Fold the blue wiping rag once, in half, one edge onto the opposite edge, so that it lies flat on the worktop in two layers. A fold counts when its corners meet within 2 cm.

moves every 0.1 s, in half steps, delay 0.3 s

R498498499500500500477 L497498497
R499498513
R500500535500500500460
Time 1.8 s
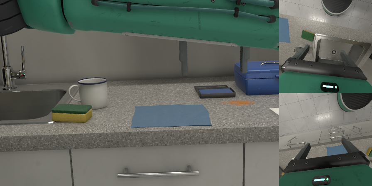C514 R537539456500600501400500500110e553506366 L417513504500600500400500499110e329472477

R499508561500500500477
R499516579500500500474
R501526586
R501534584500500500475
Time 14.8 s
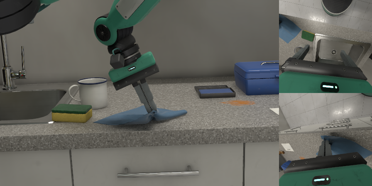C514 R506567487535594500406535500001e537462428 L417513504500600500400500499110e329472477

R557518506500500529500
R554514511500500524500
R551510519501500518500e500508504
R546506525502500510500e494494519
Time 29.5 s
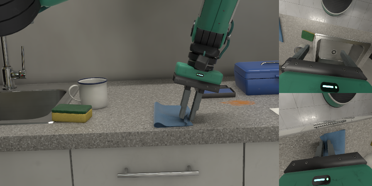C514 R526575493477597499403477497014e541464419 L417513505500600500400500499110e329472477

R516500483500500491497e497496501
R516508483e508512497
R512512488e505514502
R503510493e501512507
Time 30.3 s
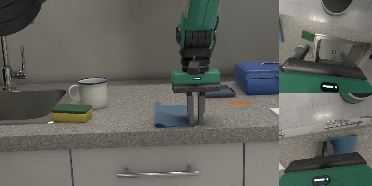C514 R532577490500600500400500497011e534454425 L417513504500600500400500499110e329472477

R523422504500500500540e503476469
R526406505500500500540e501472468
R528398511500500500540e499472469
R528404511500500500539e498478475
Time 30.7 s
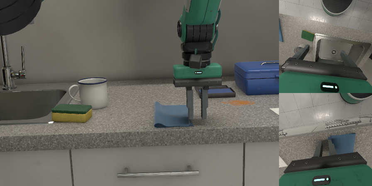C514 R533571490500600500400500497031e535452422 L417514505500600500400500499110e329472477

R525416509e497482481
R519434506e498486490
R514454504
R506476501
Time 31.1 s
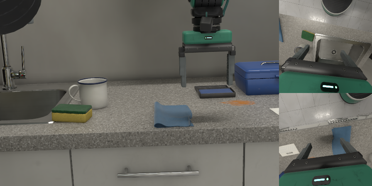C514 R539551492500600500400500497110e536445413 L417513504500600500400500499110e329472477

hold
hold
hold
hold
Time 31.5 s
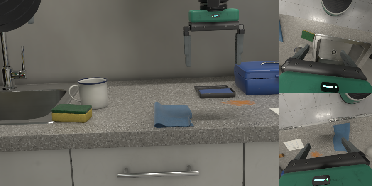C514 R543541493500600500400500497110e536443410 L417513504500600500400500499110e329472477

hold
hold
hold
hold
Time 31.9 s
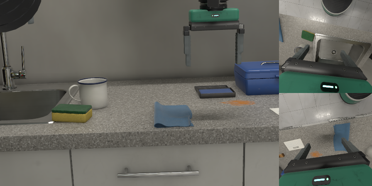C514 R543541494500600500400500497110e536443411 L417513505500600500400500499110e329472477

hold
hold
hold
hold
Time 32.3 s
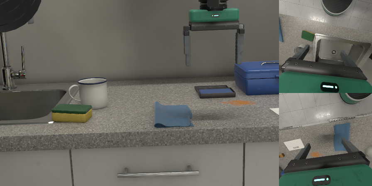C514 R543541494500600500400500497110e536443411 L417513505500600500400500499110e329472477

done
